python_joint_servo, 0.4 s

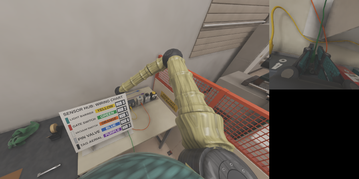R joints 106 31 42 102 -62 -49 48, 671 -132 926, -22 15 -96, 1 99 15, 14. Torso joints 819. Base. Camera 127 -36 1677, 69 -32 -65, -42 -91 0
arm.servo_j([1.842, 0.541, 0.726, 1.775, -1.086, -0.852, 0.840])
arm.gripper.move(0.014)
torso.move(0.819)
base.move(0.000, 0.000, 0.000)

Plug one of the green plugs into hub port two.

arm.servo_j([1.843, 0.540, 0.725, 1.772, -1.087, -0.852, 0.843])
arm.gripper.move(0.000)
